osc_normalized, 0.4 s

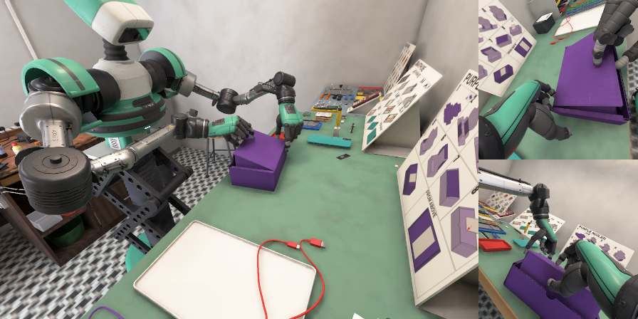R 466 44 103, 53 38 -76, 74 22 63, 21, tips 16 19 124, 15 67 125, 7 43 71, -10 40 63, -21 40 57. L 565 135 59, -16 -3 -99, -55 83 6, 48, tips 15 -4 124, 14 -90 125, 6 -43 74, -10 -41 66, -21 -39 59. Base. Camera 696 -570 395, -35 80 -49, 93 36 -8

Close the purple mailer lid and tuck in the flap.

[-0.027, -0.003, -0.038, -0.073, 0.179, -0.015, 0.67, 0.000, 0.000, 0.000, 0.000, 0.000, 0.000, 0.000, 0.000, -0.006, 0.000, 0.003, -0.006, -0.002, 0.002, -0.008, 0.000, 0.000, 0.000, 0.000, 0.000, 0.000, 0.04, 0.000, 0.000, 0.000, 0.006, 0.006, 0.002, 0.000, 0.000, 0.000, 0.000, 0.000, 0.000, 0.000, 0.000, 0.000, 0.000, 0.000, 0.000]
